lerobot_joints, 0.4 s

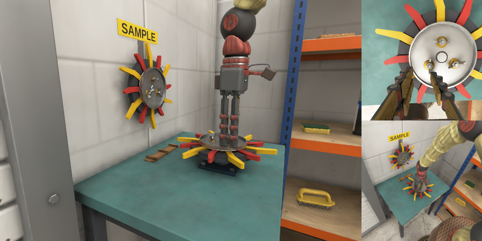R joints 17 15 40 98 0 26 -10, 504 -142 108, 0 0 -100, -11 -99 0, 35. Torso joints 317. Base. Camera 430 372 260, 39 -90 -21, -92 -39 0
{"j1.pos": 16.6, "j2.pos": 15.3, "j3.pos": 39.9, "j4.pos": 98.1, "j5.pos": -0.2, "j6.pos": 26.3, "j7.pos": -10.3, "grip.pos": 27, "t1.pos": 317.3, "forward.pos": 0.0, "left.pos": 0.0, "turn_left.pos": 0.0}

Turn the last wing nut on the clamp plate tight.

{"j1.pos": 14.0, "j2.pos": 16.1, "j3.pos": 39.2, "j4.pos": 96.8, "j5.pos": -0.2, "j6.pos": 27.8, "j7.pos": -7.8, "grip.pos": 26, "t1.pos": 317.3, "forward.pos": 0.0, "left.pos": -0.1, "turn_left.pos": 0.0}
